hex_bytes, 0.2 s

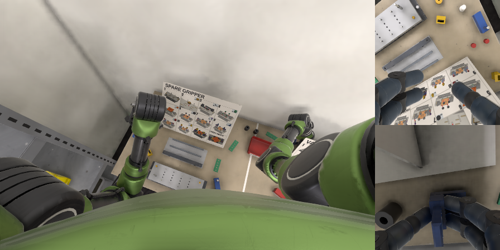R 625 933 288, 11 99 -4, -89 12 44, 9, tips 0 -13 144, 12 14 146, -12 14 147. L -140 617 281, 0 100 -1, -53 0 85, 32, tips 0 25 146, 12 -24 146, -12 -24 147. Base. Head -4 67. Camera 965, 0 92 39, 100 0 0

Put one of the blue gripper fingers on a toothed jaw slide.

7AC8155FF7C87C271CFFF8008008008008008008008008007FB800800800800800BF1800800800800800800800800800800800800800800
